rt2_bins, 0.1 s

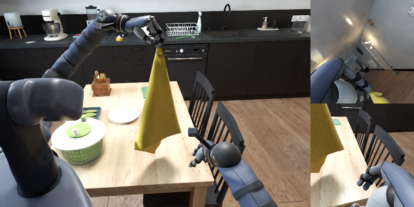R 495 -86 944, -9 50 -86, 98 21 2, 34, tips 15 22 124, 24 72 125, 6 71 125, -10 40 67, -21 39 60. L 544 119 1316, 28 -63 -72, -20 70 -69, 0, tips 14 -41 125, 24 -49 125, 5 -47 126, -10 -43 56, -22 -41 51. Camera -8 -354 1488, 65 58 -49, 66 -75 -1

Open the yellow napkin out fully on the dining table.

0 129 129 128 138 131 126 163 128 128 128 128 128 128 128 128 128 128 128 128 128 128 128 128 128 128 130 126 114 255 128 128 128 128 128 128 128 128 128 128 128 128 128 128 128
